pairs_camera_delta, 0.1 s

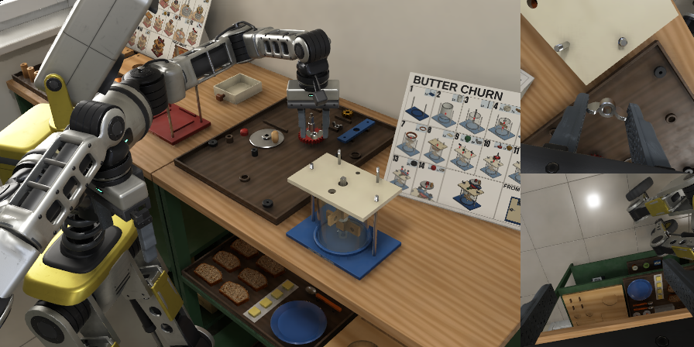R -212 100 989, 7 81 58, -71 -37 60, 110. L 123 -95 1406, 7 81 58, -99 -1 14, 39. Base. Camera 970, -7 -81 -58

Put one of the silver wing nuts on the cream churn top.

R: position x=+0 y=+0 z=+0 | L: position x=-6 y=+17 z=-24 rotation rx=-1.0 ry=-6.4 rz=-4.8 grip=-6 | base forward=+0 left=+0 turn_left=+0.0
